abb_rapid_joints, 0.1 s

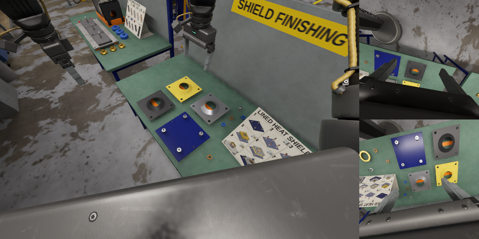R joints 126 12 -124 85 -68 37 -141, 578 -159 464, 0 0 -100, 87 50 0, 110. L joints 129 26 -133 87 -70 36 84, 578 301 463, 0 0 -100, 86 50 0, 110. Torso joints 941. Base. Head -10 58. Camera 118 -12 772, 52 -9 -85, -17 -98 0
T_ROB_R: MoveAbsJ [126.2,12.3,-124.2,84.7,-68.0,37.2,-141.1], vmax, fine, tool0;
T_ROB_R: g_MoveTo 110.0;
T_ROB_L: MoveAbsJ [129.3,26.1,-132.6,86.6,-69.6,36.0,83.8], vmax, fine, tool0;
T_ROB_L: g_MoveTo 110.0;
Set_torso [941.1];
Set_base [0.0,0.0,0.0];
Set_head [-10.0,58.0];

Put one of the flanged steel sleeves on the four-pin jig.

T_ROB_R: MoveAbsJ [125.9,13.0,-124.2,85.2,-67.9,36.6,-140.2], vmax, fine, tool0;
